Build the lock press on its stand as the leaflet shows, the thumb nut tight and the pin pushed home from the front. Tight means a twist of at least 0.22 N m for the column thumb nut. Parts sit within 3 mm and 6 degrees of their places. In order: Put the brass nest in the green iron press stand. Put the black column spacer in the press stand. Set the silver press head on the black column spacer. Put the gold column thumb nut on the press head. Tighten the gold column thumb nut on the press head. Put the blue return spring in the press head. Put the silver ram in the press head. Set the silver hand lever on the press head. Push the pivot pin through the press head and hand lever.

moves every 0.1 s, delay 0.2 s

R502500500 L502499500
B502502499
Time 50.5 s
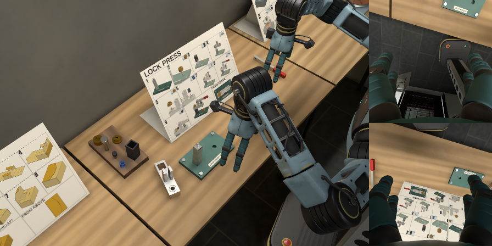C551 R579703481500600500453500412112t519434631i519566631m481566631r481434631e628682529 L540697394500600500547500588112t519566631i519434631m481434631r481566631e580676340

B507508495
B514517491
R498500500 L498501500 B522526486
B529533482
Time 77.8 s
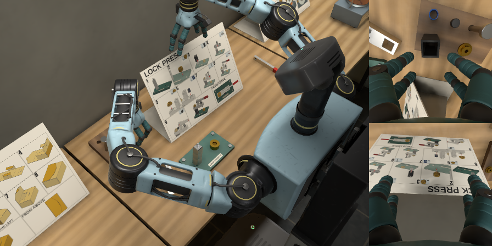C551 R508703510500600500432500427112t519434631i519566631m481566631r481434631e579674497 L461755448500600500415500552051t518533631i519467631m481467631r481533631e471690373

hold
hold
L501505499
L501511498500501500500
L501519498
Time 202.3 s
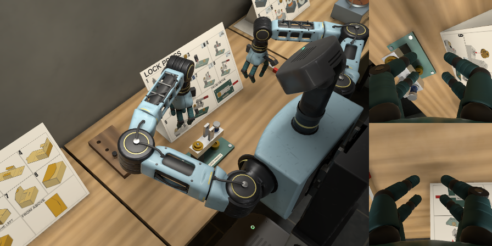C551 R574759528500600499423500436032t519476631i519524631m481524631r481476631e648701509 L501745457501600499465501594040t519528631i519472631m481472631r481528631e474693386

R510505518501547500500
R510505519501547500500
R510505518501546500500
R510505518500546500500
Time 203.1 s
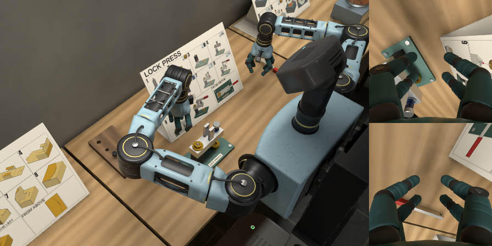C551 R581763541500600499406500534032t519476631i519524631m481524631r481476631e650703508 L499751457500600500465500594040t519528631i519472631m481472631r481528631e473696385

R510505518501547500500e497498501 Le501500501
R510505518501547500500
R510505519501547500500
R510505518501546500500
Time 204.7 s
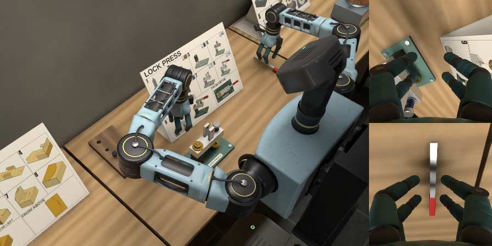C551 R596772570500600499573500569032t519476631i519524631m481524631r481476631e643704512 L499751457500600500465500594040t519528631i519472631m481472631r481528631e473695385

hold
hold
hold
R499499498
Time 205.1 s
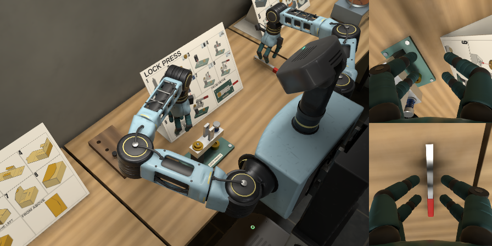C551 R596772571500600500573500568032t519476631i519524631m481524631r481476631e643704512 L499751457500600500465500594040t519528631i519472631m481472631r481528631e473695385

hold
hold
hold
hold
hold
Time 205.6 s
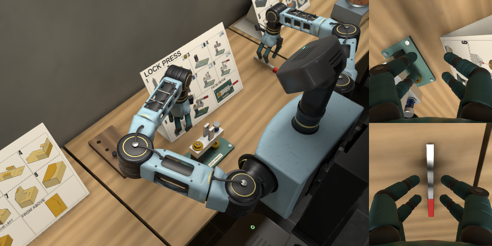C551 R596772571500600500573500568032t519476631i519524631m481524631r481476631e643704512 L499751457500600500465500594040t519528631i519472631m481472631r481528631e473696385

R501505498
R502511497
R503519497
R502523497
R502522498
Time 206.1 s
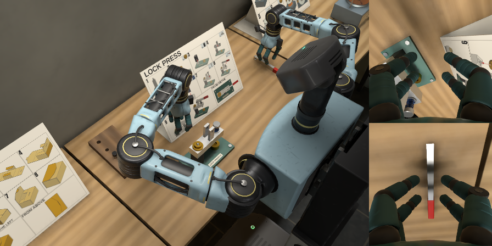C551 R596775570500600500573500568032t519476631i519524631m481524631r481476631e643704512 L499751457500600500465500594040t519528631i519472631m481472631r481528631e473696385

R501517498
hold
R500503498
hold
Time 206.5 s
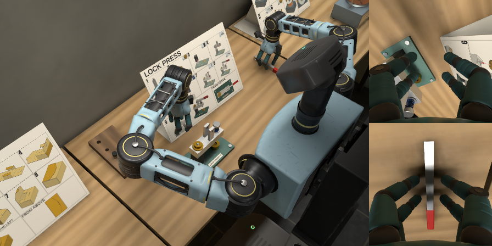C551 R597782570500600500573500568032t519476631i519524631m481524631r481476631e642706512 L499751457500600500465500594040t519528631i519472631m481472631r481528631e473696385

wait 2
Rt500505500i500495500m500495500r500505500
hold
Rt500505500i500495500m500495500r500505500
Rt500505500i500495500m500495500r500505500
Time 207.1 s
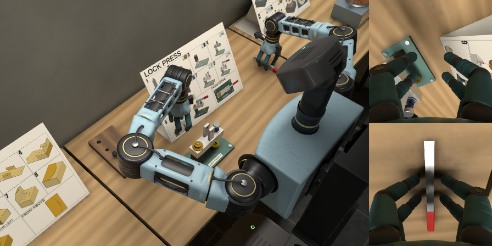C551 R597783570500600500573500568032t519476631i519524631m481524631r481476631e642706512 L499751457500600500465500594040t519528631i519472631m481472631r481528631e473696385

Rt500505500i500495500m500495500r500505500
Rt500505500i500495500m500495500r500505500
Rt500506500i500495500m500495500r500505500
Rt500505500i500495500m500495500r500505500
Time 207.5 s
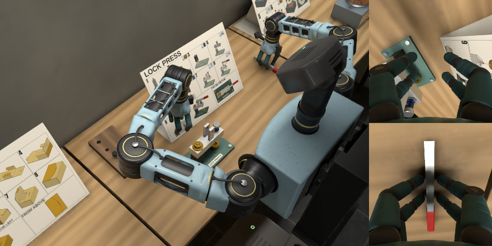C551 R597783570500600500573500568018t519483631i519517631m481517631r481483631e642706512 L499751457500600500465500594040t519528631i519472631m481472631r481528631e473696385

Rt500506500i500495500m500495500r500505500
Rt500500499i500499500m500499500r500503500
Rt500506497i500492496m500492496r500508496
Rt500511494i500484492m500484492r500515492
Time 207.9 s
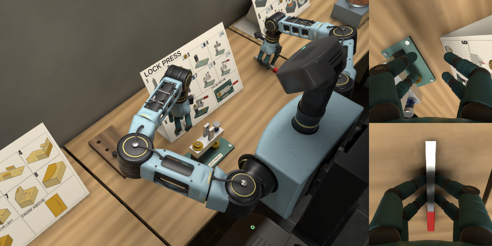C551 R597783570500600500573500568009t519488632i519513632m481513632r481487632e642706512 L499751457500600500465500594040t519528631i519472631m481472631r481528631e473696385

Rt500515493i500478489m500478489r500521489
Rr500520490
Ri500480490m500480490
hold
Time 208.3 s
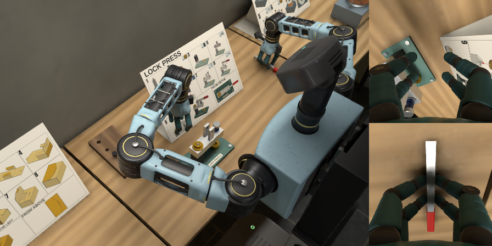C551 R597783570500600500573500568006t519489630i519512631m481511631r481489631e642706512 L499751457500600500465500594040t519528631i519472631m481472631r481528631e473696385

hold
R500499499
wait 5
R500490499 L490501497500498500500t500498500i500504499m500504499r500497500
R500478499 L479503495500494500500t500493499i500513497m500512497r500489498
R500459499 L464506491500483500500t500497500i500506499m500505499r500495500
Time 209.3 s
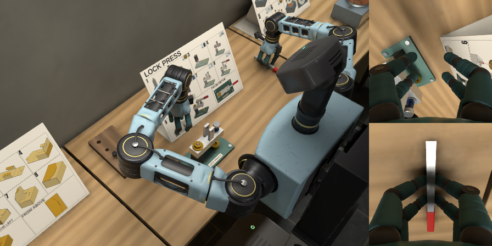C551 R597783570500600500573500568006t519489630i519512631m481511631r481489630e642706512 L499751457500600500465500594040t519528631i519472631m481472631r481528631e473696385

R500443499 L454508489500472500500t500491498i500514496m500514496r500486496
R500433499 L446510487500463501500t500501501i500496501m500496501r500504501
R499433499 L443511488500459501500t500502501m500495502r500505501
R500444499 L442511488500457501500e497503486
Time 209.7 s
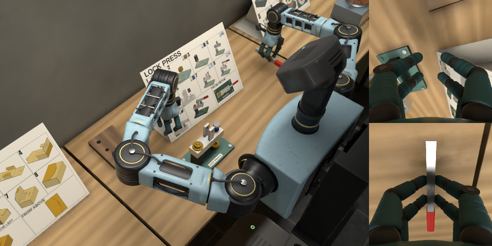C551 R597772570500600500573500568006t519489630i519512631m481511631r481489631e644704511 L490753455500600499451501587026t519523630i519480630m481480629r481520630e472697381

R500459498e496489501 L442511488501456501500e497502489
R500477498 L442510488501455501500
R500488498 L443510487500456501500m500499500
L443512487500458501500
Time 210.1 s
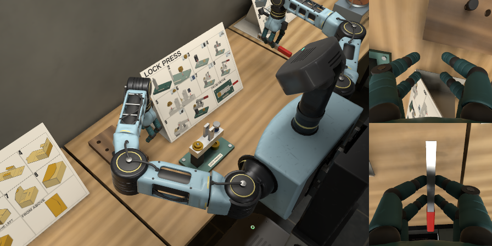C551 R596752570500600501573500568006t519489630i519512631m481511631r481489631e645701511 L468757451500600499412501547033t519525631i519476631m481476631r481525631e470699375

L445511488500462501500
L454509490500472501500
L465506492500483501500
L480503495
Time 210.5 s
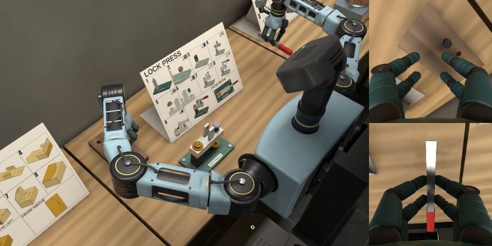C551 R596750570500600500573500568006t519489630i519512631m481511631r481489631e645699511 L448761447501600499400501500033t519525631i519476631m481475631r481525631e470701374

hold
Rt500513495i500479490m500480490
L500499499501500501500
hold
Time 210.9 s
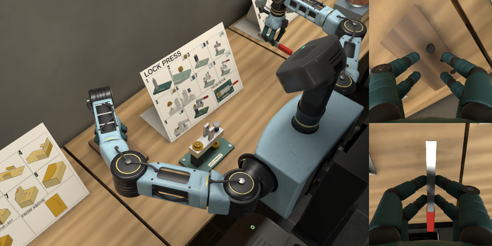C551 R596750570500600500573500568006t519489630i519512631m481511631r481489631e645699511 L441763446500600499400500490033t519525631i519476631m481475631r481525631e470702375

hold
hold
hold
L501506499
L501513499
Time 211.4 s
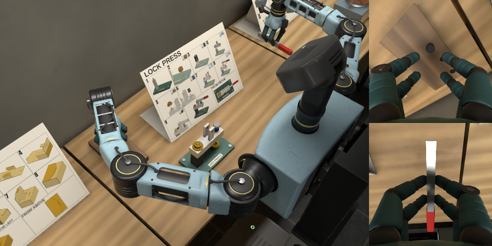C551 R596750570500600500573500568006t519489631i519512631m481511631r481489631e645699511 L441762446500600500400500490033t519525631i519476631m481475631r481525631e470702375

L501521499
L500525498
L500523499
L500518499
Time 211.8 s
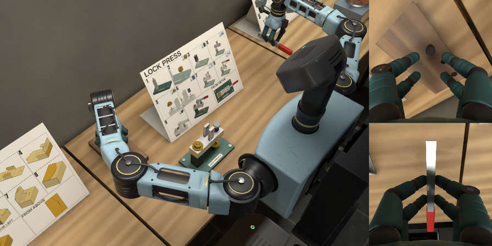C551 R596750570500600500573500568006t519489631i519512631m481511631r481489631e645699511 L441767446500600500400500490033t519525631i519476631m481475631r481525631e470703375

L501510499e501502502
Le500499502
Re497500501
hold
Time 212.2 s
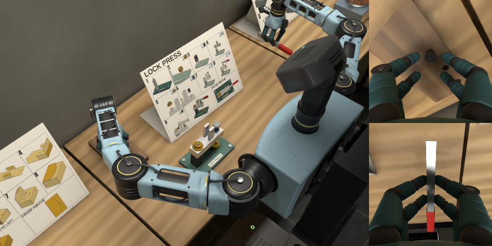C551 R596750570500600500573500568006t519489631i519512631m481511631r481489631e645699511 L441773446500600500400500490033t519525631i519476631m481475631r481525631e471706376

hold
hold
hold
Lt500495500i500504500m500505500r500496500
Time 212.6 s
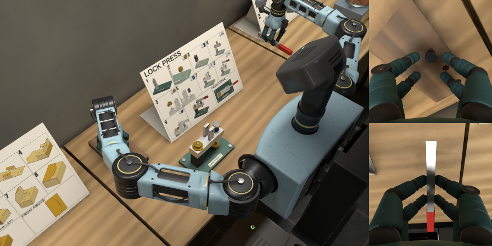C551 R596750570500600500573500568006t519489631i519512631m481511631r481489631e645699511 L441773446500600500400500490033t519525631i519476631m481475631r481525631e470705376

hold
Lt500495500m500505500r500496500
Lt500495500i500504500m500505500r500496500
Lt500495500i500504500m500505500r500496500
Lt500495500m500505500r500496500
Lt500495500i500504500m500505500r500496500
